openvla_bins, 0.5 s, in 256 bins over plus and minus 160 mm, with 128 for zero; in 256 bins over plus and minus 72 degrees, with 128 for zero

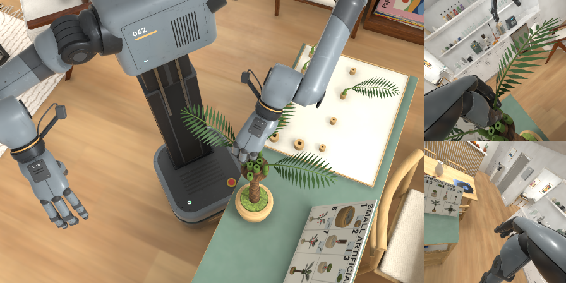R -313 116 934, 8 44 89, 42 80 -43, 96, tips 17 -13 122, 29 106 123, 6 107 125, -18 107 121. L 83 26 1083, -2 46 89, 53 -75 40, 0, tips 17 -39 123, 25 -59 124, 6 -52 124, -14 -43 56. Base. Camera 1417, -8 -44 -89

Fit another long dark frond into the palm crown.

128 128 128 128 128 128 255 128 128 128 128 128 128 128 128 128 128 128 128 129 132 136 128 128 127 0 128 127 128 128 128 128 128 128 128 128 128 128 128 128 128
